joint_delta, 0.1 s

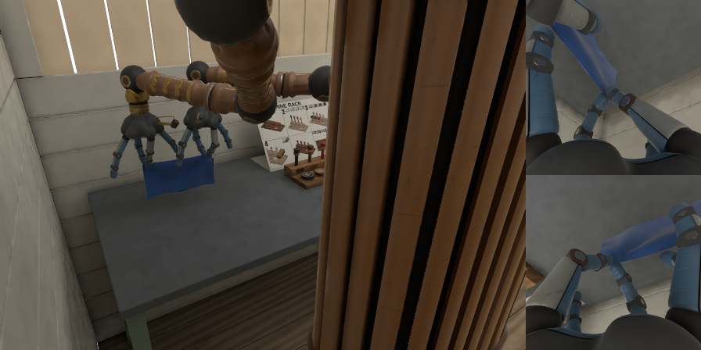R joints 10 58 -69 72 53 -97 37, 746 43 185, 0 0 -100, 96 28 0, 0, tips 0 -14 176, 116 0 177, 1 4 176, -116 0 177. L joints -41 58 77 85 -56 -98 -28, 750 248 187, 0 0 -100, -98 -18 0, 1, tips 0 -5 177, 120 0 176, 1 -25 177, -116 0 177. Torso joints 490. Base. Camera -368 453 640, 78 -46 -42, -51 -86 -1

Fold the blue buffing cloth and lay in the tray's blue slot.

R499498496493499508498500t500504498i500500500m499493495r500500500 L500497505495503508502499t500497498m499508496r499500500 T519 B500500500
